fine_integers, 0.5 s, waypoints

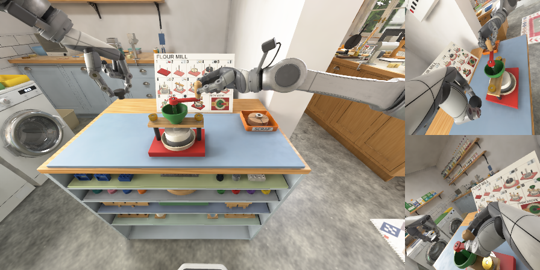R 554 16 232, -22 92 -32, 97 23 0, 16, tips 15 31 134, 25 63 136, 7 64 135, -12 46 60. L 527 252 233, 0 -1 -100, -71 71 0, 15, tips 15 -27 134, 17 -69 135, 7 -49 68, -11 -46 60. Camera 140 2 382, 77 1 -63, 2 -100 0
55433,1629,23173,-12398,-15685,-8854,1649,1532,3098,13433,2526,6347,13553,714,6387,13508,-1159,4630,5991,52706,25193,23329,12036,-28957,74,1516,1478,-2739,13387,1684,-6896,13496,706,-4854,6766,-1087,-4621,6020

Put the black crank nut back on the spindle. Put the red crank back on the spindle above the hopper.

55526,1700,22377,-12391,-15677,-8853,254,1631,5699,12544,2307,4945,13011,616,5401,13087,-1110,4609,6014,52705,25196,23331,12164,-28918,96,53,1281,-4451,12970,1909,-5313,13002,702,-4833,6766,-1082,-4505,6124
